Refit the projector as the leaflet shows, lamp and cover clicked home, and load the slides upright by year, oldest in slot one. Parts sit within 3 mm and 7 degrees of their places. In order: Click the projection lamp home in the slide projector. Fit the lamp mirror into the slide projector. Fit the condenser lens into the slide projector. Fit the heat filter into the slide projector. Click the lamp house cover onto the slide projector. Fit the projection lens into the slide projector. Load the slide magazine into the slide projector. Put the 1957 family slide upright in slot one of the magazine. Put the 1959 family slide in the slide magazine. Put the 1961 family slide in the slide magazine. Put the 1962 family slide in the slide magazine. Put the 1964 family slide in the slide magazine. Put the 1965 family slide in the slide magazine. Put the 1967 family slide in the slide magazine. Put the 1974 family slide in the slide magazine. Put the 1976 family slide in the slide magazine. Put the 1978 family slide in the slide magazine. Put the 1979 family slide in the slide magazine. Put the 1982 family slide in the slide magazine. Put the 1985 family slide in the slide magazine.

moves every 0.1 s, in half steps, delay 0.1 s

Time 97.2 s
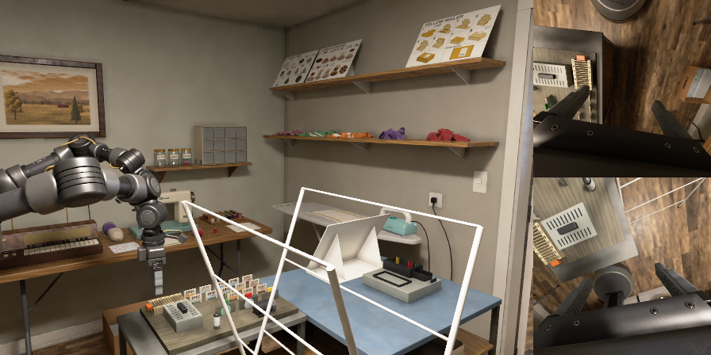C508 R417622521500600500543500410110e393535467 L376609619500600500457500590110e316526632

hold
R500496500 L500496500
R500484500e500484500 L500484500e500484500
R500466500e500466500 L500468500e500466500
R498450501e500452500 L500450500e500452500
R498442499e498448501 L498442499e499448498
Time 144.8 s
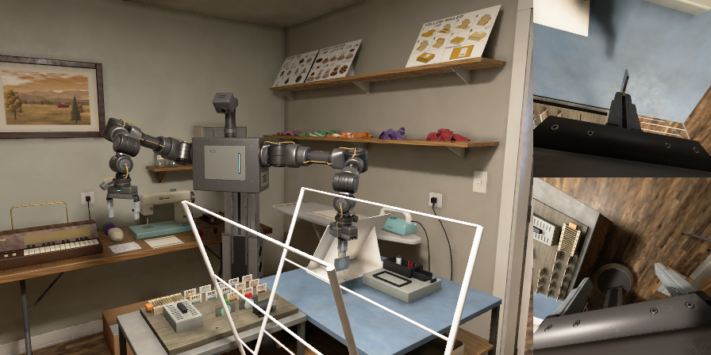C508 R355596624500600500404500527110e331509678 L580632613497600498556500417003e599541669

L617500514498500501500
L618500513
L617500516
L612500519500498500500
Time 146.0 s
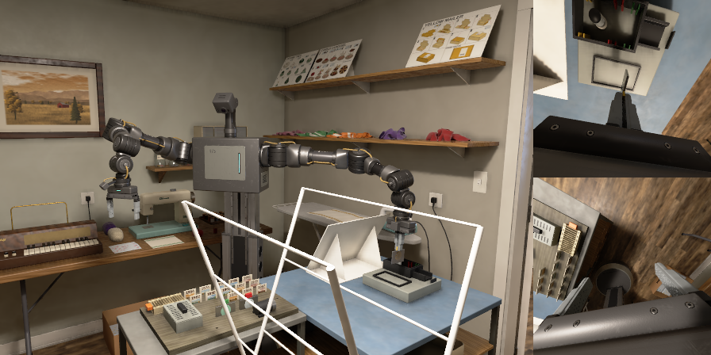C508 R355596624500600500404500527110e331510678 L639632640495600497556500417003e606543689

L520500617e516488606
L517498614e510476597
L514498606e503480589
L511510586e501496568
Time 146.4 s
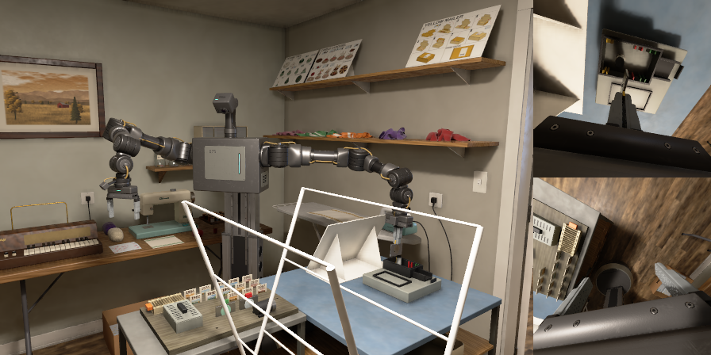C508 R355596624500600500404500527110e331509678 L644632662494600496556500417003e609540709

L508526564e498506544
L506534534
L503534512
L500522500
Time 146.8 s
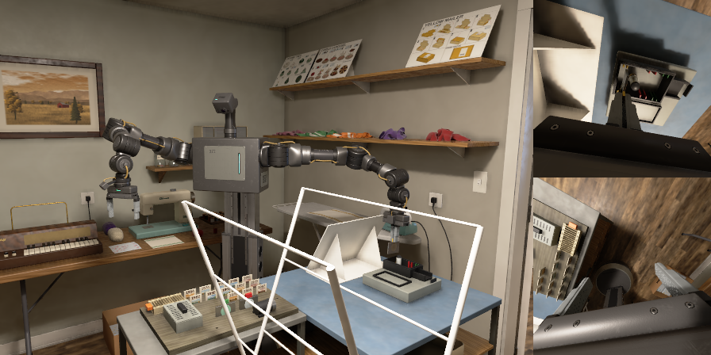C508 R355596624500600500404500527110e331509678 L646637674494600496556500417003e609542714

hold
hold
hold
hold
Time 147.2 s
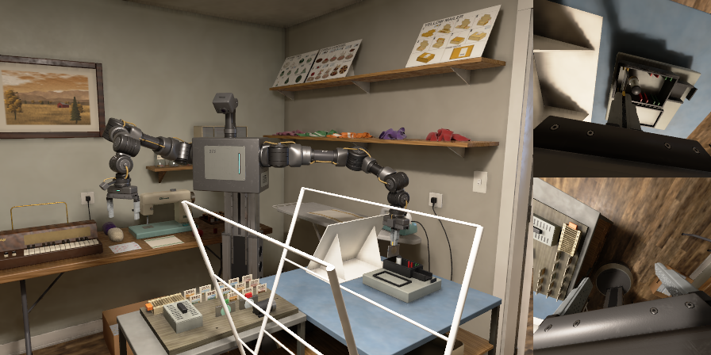C508 R355596624500600500404500527110e331509678 L645639674494600496556500417003e609542714

hold
hold
hold
L500500500
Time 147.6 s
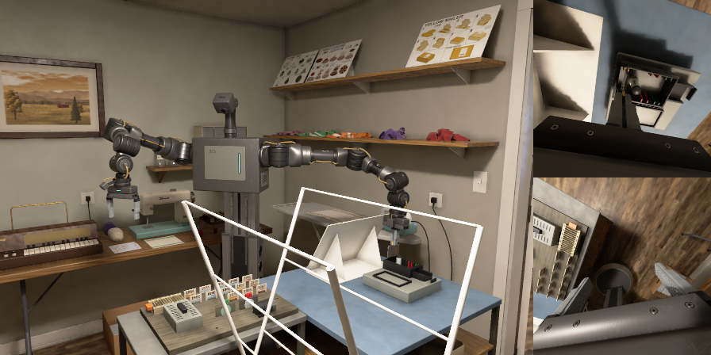C508 R355596624500600500404500527110e331509678 L645639674494600496556500417003e609542714

L500504500
L499508498498498501500
L499512498
L499512498
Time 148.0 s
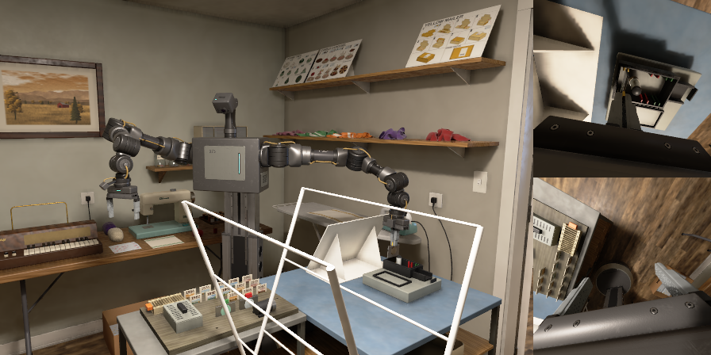C508 R355596624500600500404500527110e331509678 L645640673494600496557500418003e609543714

L500508500
L503506503
L503506503502500499500
L501506502501500498500
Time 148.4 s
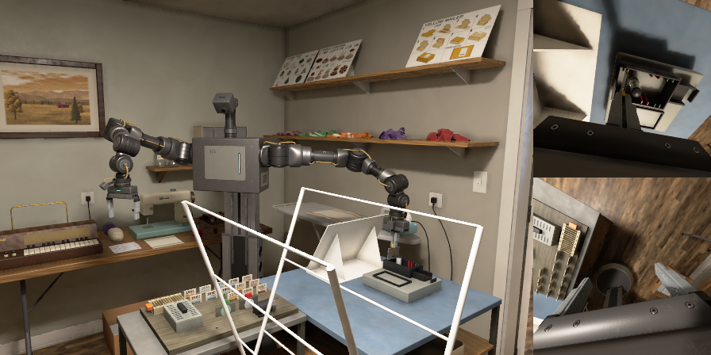C508 R355596624500600500404500527110e331509678 L646642673494600495557500418003e609544713

L500506500503500497500
L498506501503500497500
L498506501503500495500
L498506499
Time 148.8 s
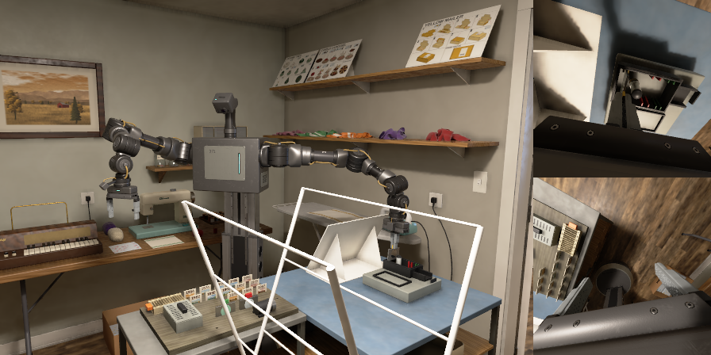C508 R355596624500600500404500527110e331509678 L646643673495600497557500418003e609544712

L498504499501500498500
L498504499503500497500
L498504499
L498504499503500495500
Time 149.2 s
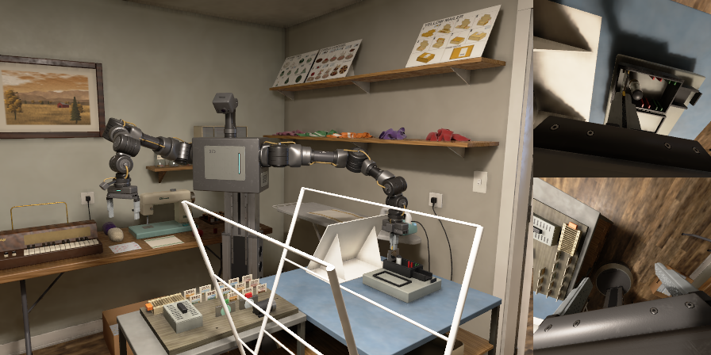C508 R355596624500600500404500527110e331509678 L645645673498600499557500418003e609544712

hold
hold
hold
L500510500
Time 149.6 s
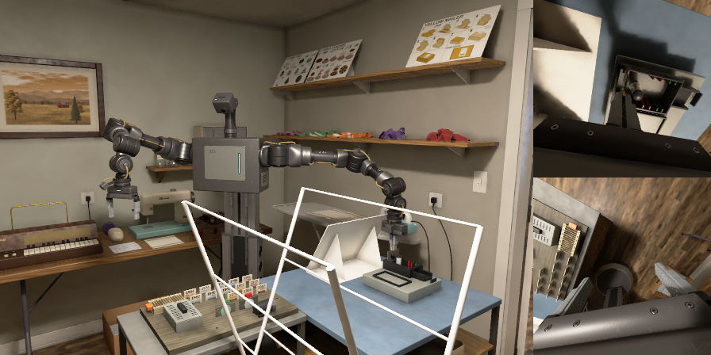C508 R355596624500600500404500527110e331509678 L645645673500600500557500418003e609544713

L500520500
L500526500
L500526500
L500524500
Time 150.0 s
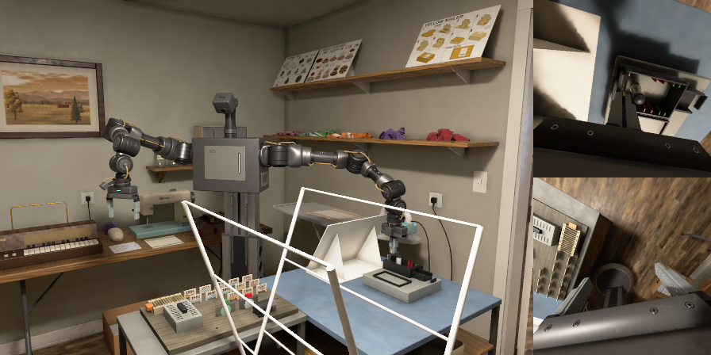C508 R355596624500600500404500527110e331509678 L645650673500600500557500418003e609546711

L500522500
hold
hold
L500502500
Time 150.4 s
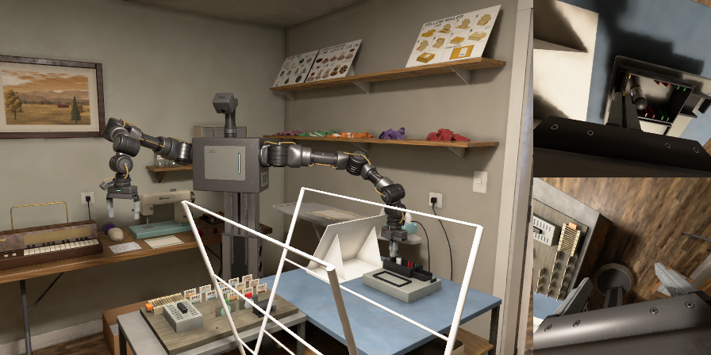C508 R355596624500600500404500527110e331509678 L645653673500600500557500418003e609547709

hold
hold
L500500500
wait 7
L500500500500500500514
hold
hold
hold
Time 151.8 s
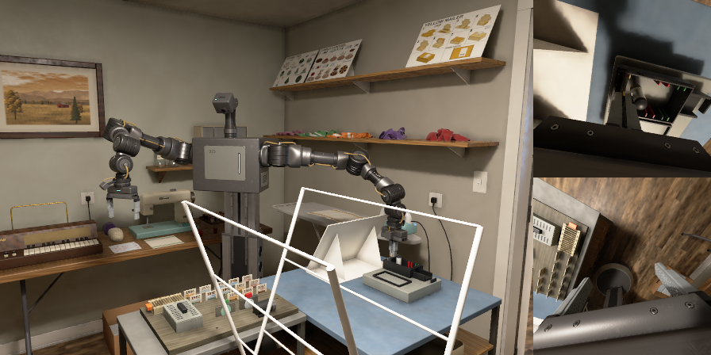C508 R355596624500600500404500527110e331509678 L645653673500600500557500418010e609547709

hold
hold
hold
L500476500
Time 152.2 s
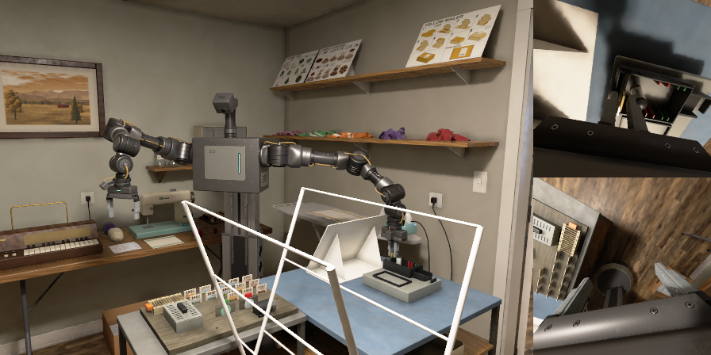C508 R355596624500600500404500527110e331509678 L645653673500600500557500418017e609547709

L498456494
L486452465
L472468427
L463484396
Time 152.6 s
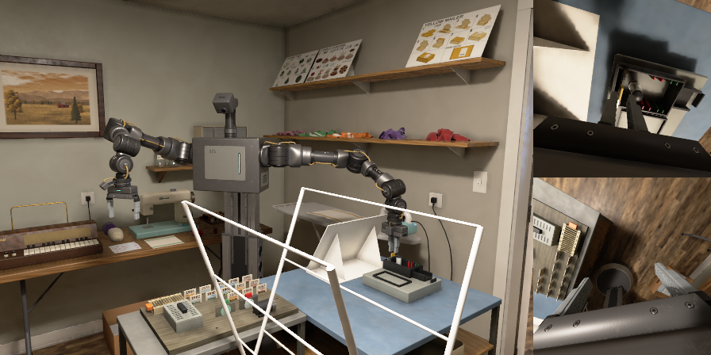C508 R355596624500600500404500527110e331509678 L644646671500600499557499418017e609544710

L463496386
L460500385
L455500388
L445498395
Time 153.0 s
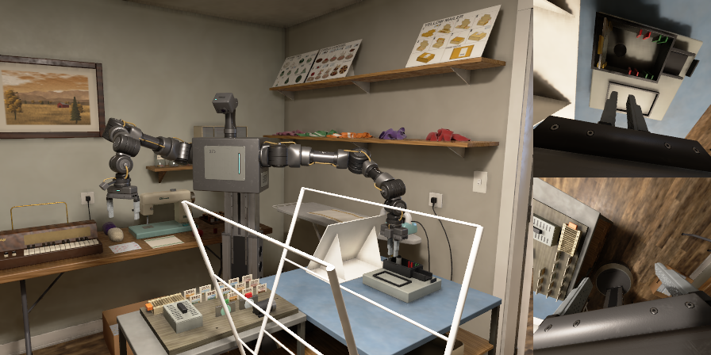C508 R355596624500600500404500527110e331509678 L635644646500600500557500418017e606544690

L432498403
L419500413
L407500423
L399500438
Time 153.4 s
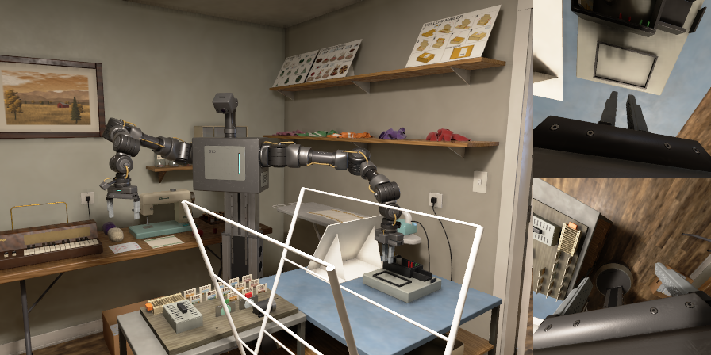C508 R355596624500600500404500527110e331509678 L623644630500600500557500418017e603543679

L389498449
L387498462
L384498467
L383500471
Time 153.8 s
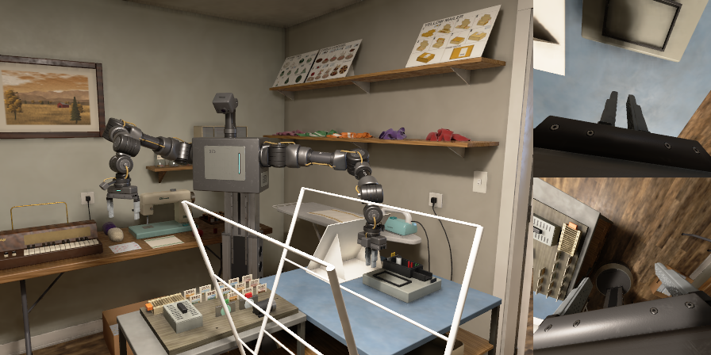C508 R355596624500600500404500527110e331509678 L599644618500600500557499418017e599543670

L383500471501502502500
L381500472e471494444
L383500471
L385498469
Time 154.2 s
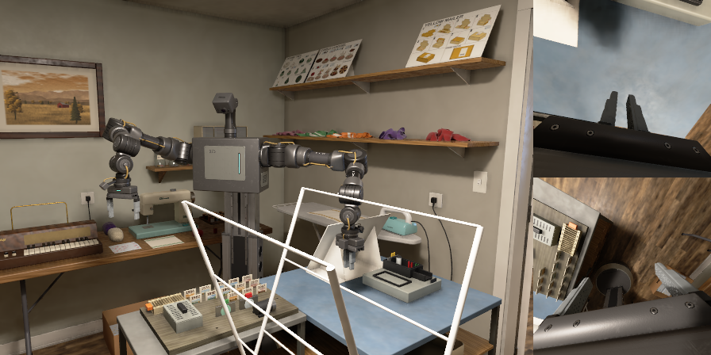C508 R355596624500600500404500527110e331509678 L576644613500600500557500418017e594542660

L381500470
L381500472
L383500471
L383498470e434498430
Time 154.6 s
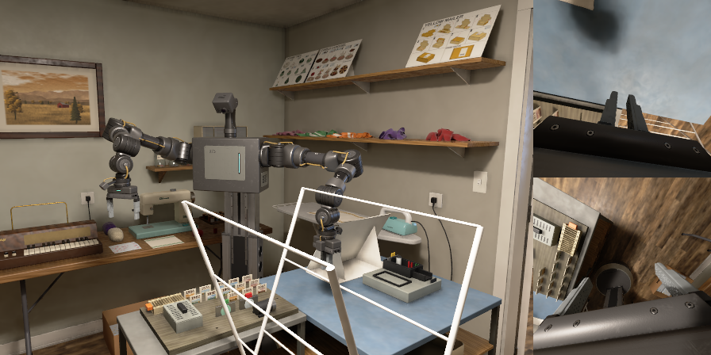C508 R355596624500600500404500527110e331509678 L555644608500600500557500418017e586543650

L383500471
L383500471
L381500472
L383498471
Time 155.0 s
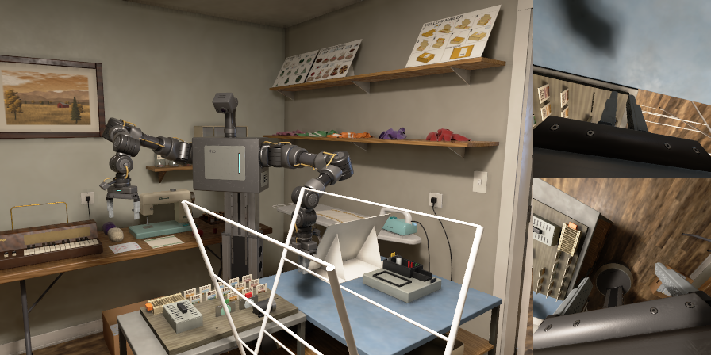C508 R355596624500600500404500527110e331509678 L529644602500600500557500418017e568544633

L381498470
L381500470e399504446
L383500471e397502453
L387498470
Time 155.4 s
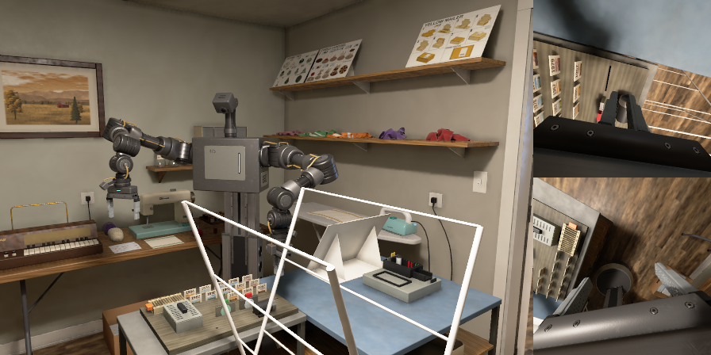C508 R355596624500600500404500527110e331510678 L505645596500600500557500418017e548546623

L394500473
L413518480
L435534486500502500500
L464540492
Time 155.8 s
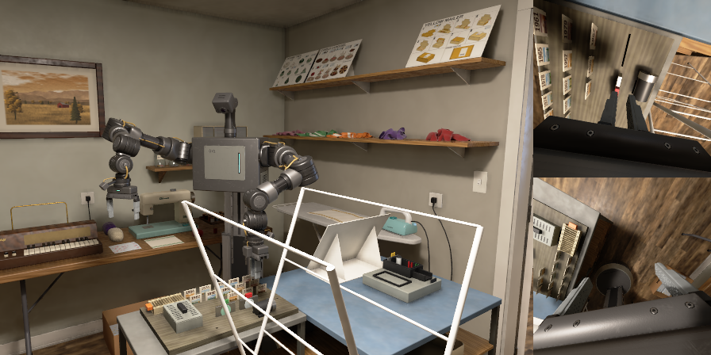C508 R355596624500600500404500527110e331509678 L486646591500600500557500418017e531549619

L486536496
L499524498
hold
L500500500
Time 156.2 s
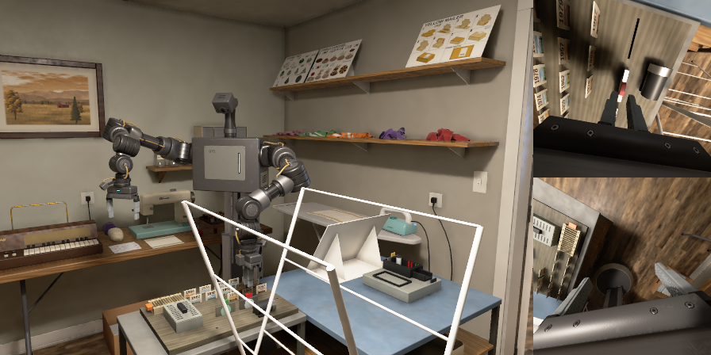C508 R355596624500600500404500527110e331509678 L482653590500600500556500417017e527553618

hold
hold
hold
hold
hold
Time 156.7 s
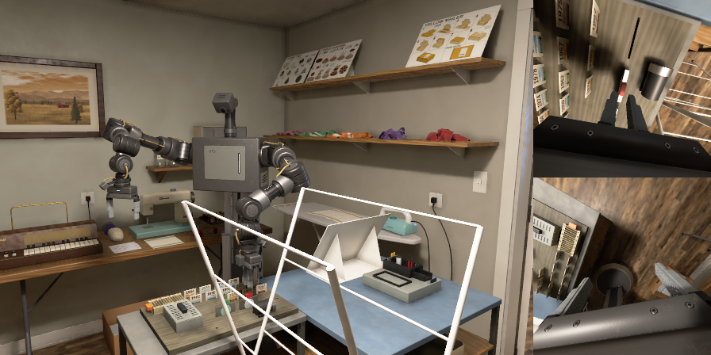C508 R355596624500600500404500527110e331509678 L482652590500600500556500417017e527553618

L502516501
L502532499
L502546501
L500544500
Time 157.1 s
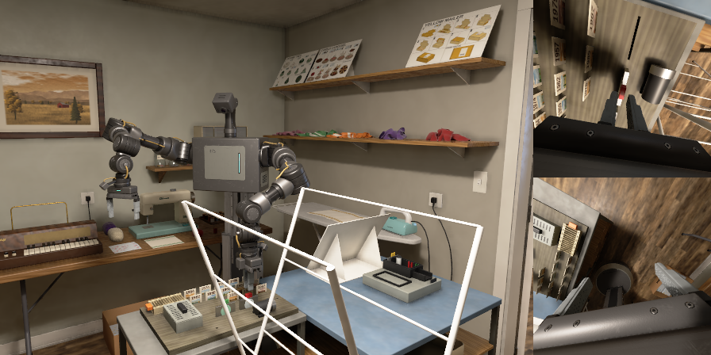C508 R355596624500600500404500527110e331509678 L483656590500600500556500417017e527555619

L500538500
L500528500e487512500
L500516500
hold
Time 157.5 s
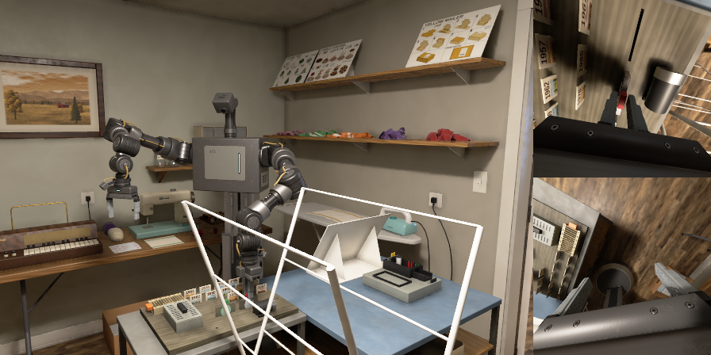C508 R355596624500600500404500527110e331509678 L483664590500600500556500417017e524560619

hold
hold
L500500500500500500483
hold
hold
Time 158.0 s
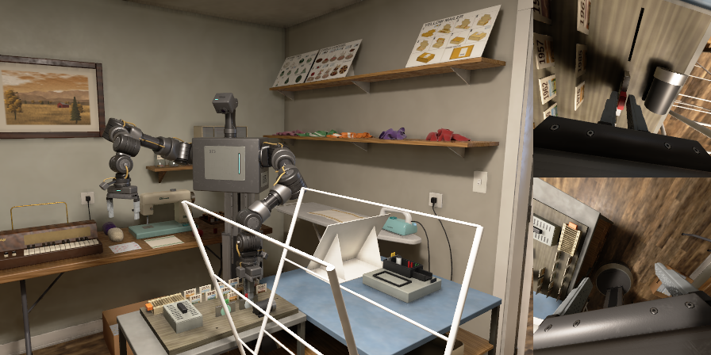C508 R355596624500600500404500527110e331509678 L483664590500600500556500417016e524559619

hold
hold
hold
L500474500
L500446500
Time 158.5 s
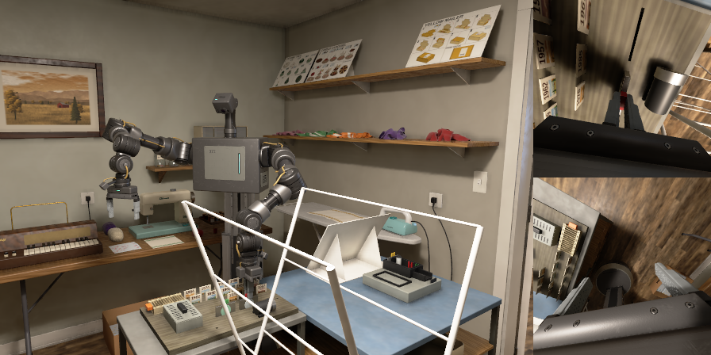C508 R355596624500600500404500527110e331509678 L483663590500600500556500417009e525559619

L500412500
L502394501
L512382505
Re500500500 L528386509e545424504
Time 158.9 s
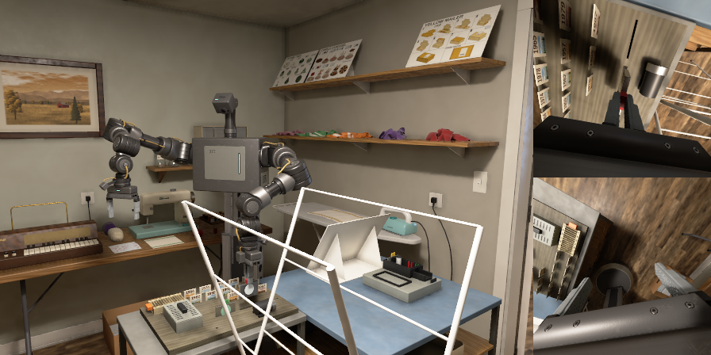C508 R355596624500600500404500527110e331509678 L483646590500600500556500417009e529551618

L561420518500500500500
L595456525
L617484530
L620494532501500502500
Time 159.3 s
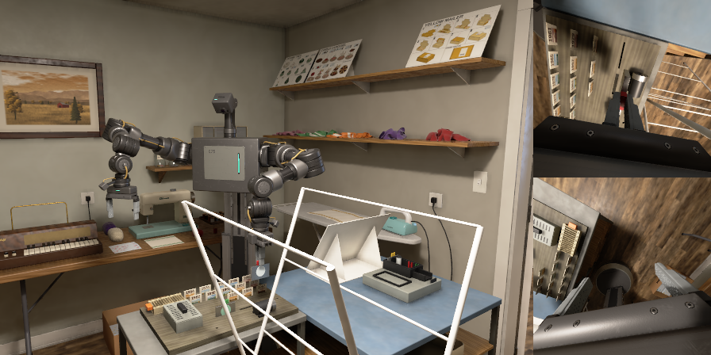C508 R355596624500600500404500527110e331509678 L496632594500600499556499417009e543539621

L620500534
L618500532e602492556
L618498532500500500500e595490562
L616498533498498501500
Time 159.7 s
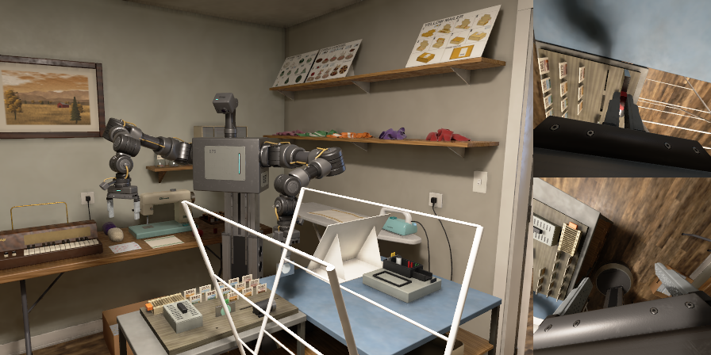C508 R355596624500600500404500527110e331509678 L520632600499600499556500417009e564539631

L618500532
L620500532
L620500532
L618500532500500500500
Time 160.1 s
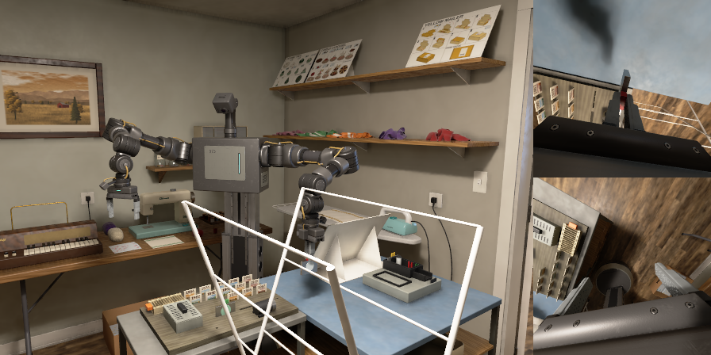C508 R355596624500600500404500527110e331509678 L544632606498600498557500417009e582538645

L618498532499500502500
L618498532
L618498532
L617500530
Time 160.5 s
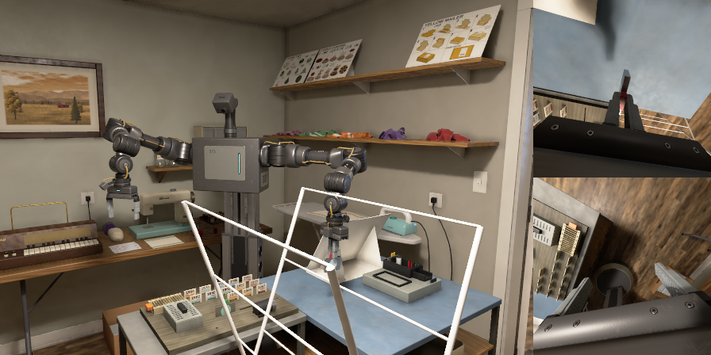C508 R355596624500600500404500527110e331509678 L571632613497600498556500417009e597540665

L617500530
L615500531
L620498532498498501500
L618498532
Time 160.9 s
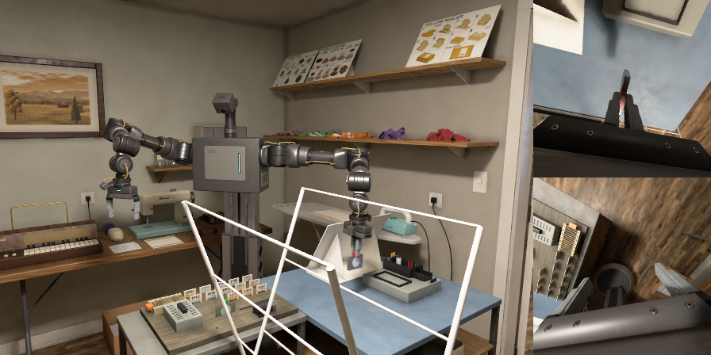C508 R355596624500600500404500527110e331509678 L594632618496600498557500418009e602541676

L618498534
L616500535
L612500542500500500500
L611500551
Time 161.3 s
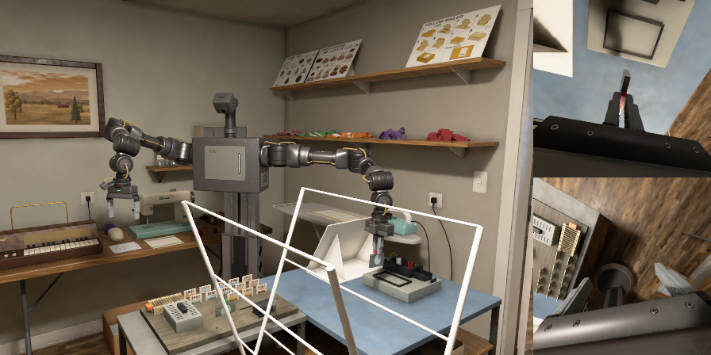C508 R355596624500600500404500527110e331509678 L618632625495600497557500418009e604542682

L604498563498500501500
L598498571e506508527
L591498582e508510529
L584498588
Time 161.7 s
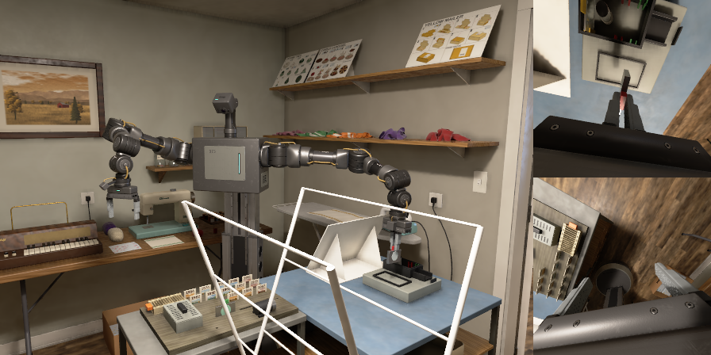C508 R355596624500600500404500527110e331510678 L638632639495600496557500418009e606543687

L576500590500500500500
L572502589
L558512571
L542522552500498500500
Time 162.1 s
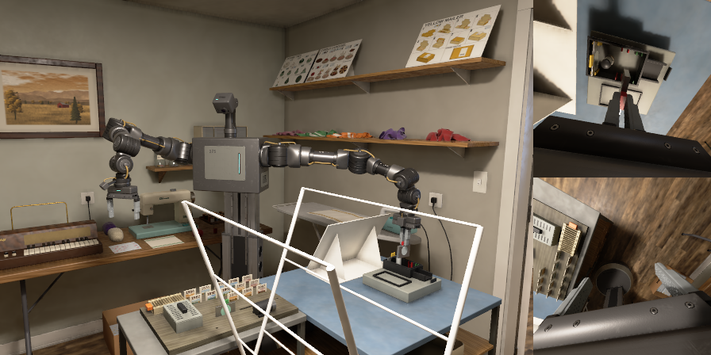C508 R355596624500600500404500527110e331509678 L652633656494600496557500418009e606543690

L525532528
L510534512
L501524502
hold
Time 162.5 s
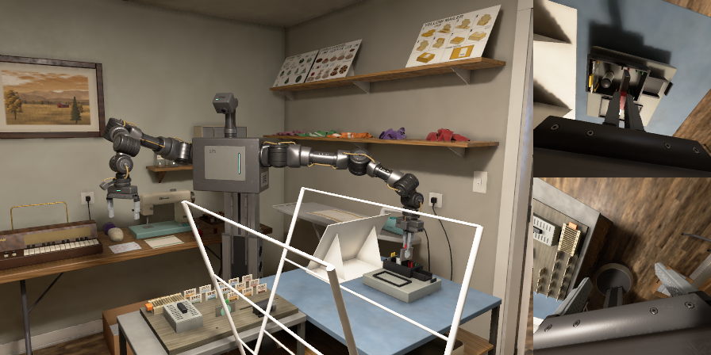C508 R355596624500600500404500527110e331509678 L656639660494600496557500418009e606545689

hold
hold
hold
hold
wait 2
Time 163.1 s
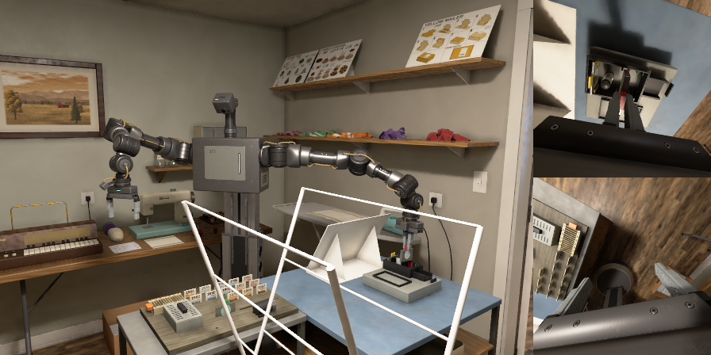C508 R355596624500600500404500527110e331509678 L656639660494600496558500418009e606545689

hold
L498502501500502500500
L498508499e498494501
L498512499e498492501
L498510501
L500506500
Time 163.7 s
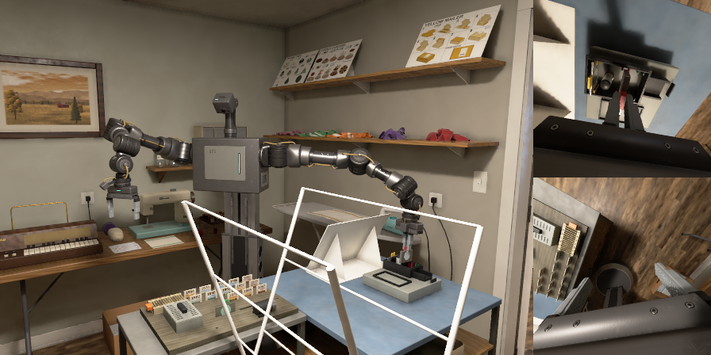C508 R355596624500600500404500527110e331509678 L655641660494600496557500418009e606544689

L503504503
L503506503499502498500
L501506502
L498506501501500498500
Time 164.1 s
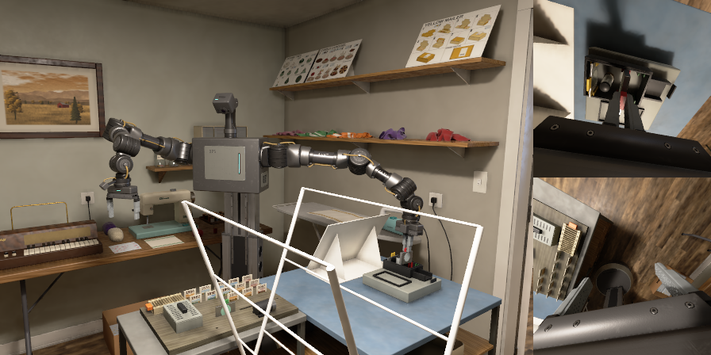C508 R355596624500600500404500527110e331509678 L656642660494600496557500418009e606544689

L498506499503500497500
L498506499503500495500
L498504499503500495500
L498502501
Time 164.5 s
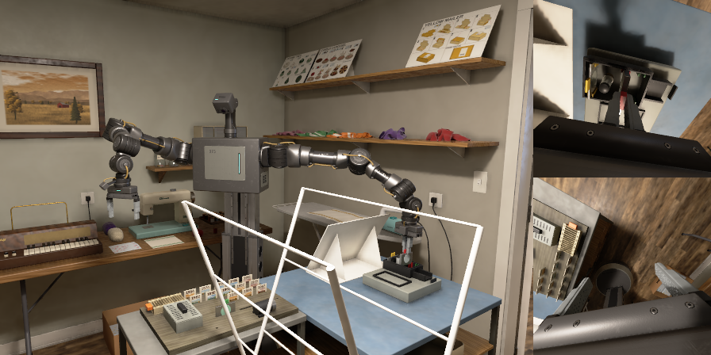C508 R355596624500600500404500527110e331509678 L655644660497600498556500417009e606544689

L498502499501500498500
L498504499503500497500
L498504499
L498502499
